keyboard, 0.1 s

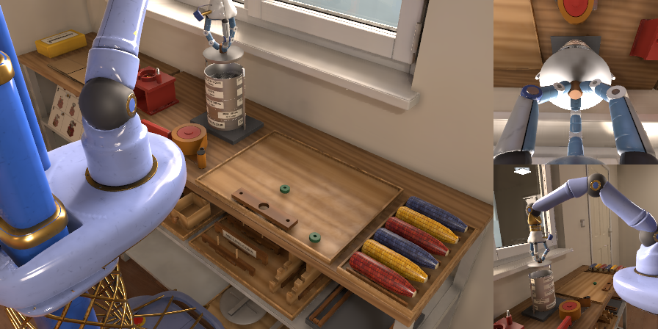R -82 569 1380, 0 100 -1, -31 1 95, 17, tips 0 -17 145, 14 8 144, -14 8 145. Base. Camera 1591, -1 59 81, 100 2 0

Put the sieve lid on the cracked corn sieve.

> x15
